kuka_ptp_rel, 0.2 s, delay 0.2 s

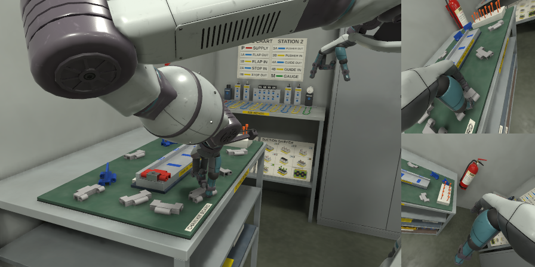R joints -60 69 77 135 73 -65 28, 418 -496 337, 0 0 -100, 100 0 0, 85, tips 21 -14 152, 22 129 153, 8 55 93. L joints 78 63 -110 131 15 -53 77, 461 173 34, 0 0 -100, -94 35 0, 10, tips 21 -35 153, 23 -78 155, 8 -55 93. Torso joints 553. Base. Camera -131 793 424, 68 -69 -25, -71 -71 2

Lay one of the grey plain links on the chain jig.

R: PTP_REL {A1 0.05, A2 -0.03, A3 0.07, A4 0.02, A5 0.04, A6 -0.03, A7 -0.02}
R: GRIP(85.2)
L: PTP_REL {A1 2.04, A2 0.40, A3 -0.85, A4 1.11, A5 1.19, A6 -0.47, A7 -0.11}
L: GRIP(0.0)
L: SET_thumb({thumb_x 0.1, thumb_y -1.3, thumb_z -1.0})
L: SET_index({index_x -0.7, index_y 1.5, index_z -0.5})
L: SET_middle({middle_x 0.0, middle_y -0.2, middle_z -3.3})
